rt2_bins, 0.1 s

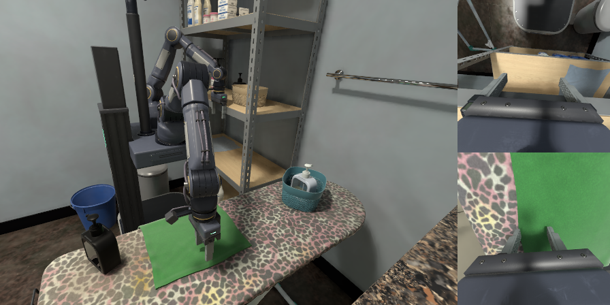R -38 -708 683, 0 0 -100, 1 100 0, 55. L 374 -48 892, 0 0 -100, 0 100 0, 110. Camera -237 -1126 1197, 50 77 -41, 85 -53 4

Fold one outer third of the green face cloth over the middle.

0 127 128 126 128 128 128 128 128 128 128 128 128 128 0
